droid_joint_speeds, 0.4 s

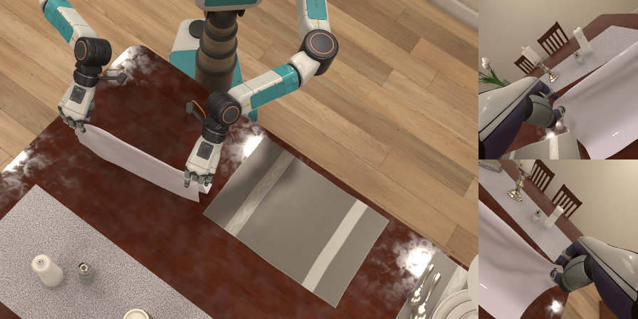R joints -11 77 26 123 47 -81 58, 461 -476 174, 8 -6 -99, 84 -54 10, 0, tips 17 44 120, 21 60 122, 4 51 124, -13 51 120, -28 60 108. L joints 94 0 -87 68 59 -58 43, 641 -194 173, 9 -5 -99, -84 54 -11, 0, tips 19 -52 119, 21 -82 124, 4 -48 123, -12 -62 120, -27 -63 108. Torso joints 320. Camera 1191 -333 1557, -38 18 -91, 17 98 12

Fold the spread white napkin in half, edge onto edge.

[0.14, 0.22, -0.21, -0.37, 0.25, 0.76, -0.53, 1.00, 0.000, 0.000, 0.000, 0.000, 0.000, 0.000, 0.000, 0.000, 0.000, 0.000, 0.000, 0.000, 0.000, 0.000, 0.000, 0.04, 0.19, -0.03, 0.61, -0.61, -0.46, 1.01, 1.00, 0.000, 0.000, 0.000, 0.000, 0.000, 0.000, 0.000, 0.000, 0.000, 0.000, 0.000, 0.000, 0.000, 0.000, 0.000, -0.001]
